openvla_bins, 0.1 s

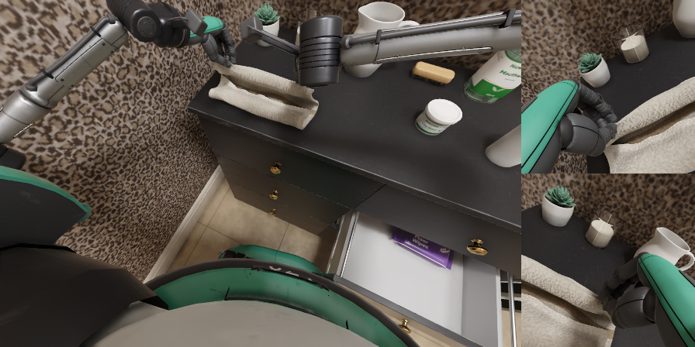R 91 -211 456, -6 18 98, 41 -89 18, 0, tips 15 50 119, 20 56 125, 5 56 124, -12 52 121, -28 53 109. L -82 -278 499, 31 32 90, -42 89 -17, 0, tips 16 -47 121, 21 -60 125, 4 -57 125, -13 -53 121, -28 -55 109. Base. Head 14 55. Camera 1251, -4 -45 -89

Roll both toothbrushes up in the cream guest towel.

126 131 126 130 129 128 0 128 128 128 128 128 128 128 128 128 128 128 128 128 128 128 126 132 126 131 130 128 0 128 128 128 128 128 128 128 128 128 128 128 128 128 128 128 128 128 128 128 128
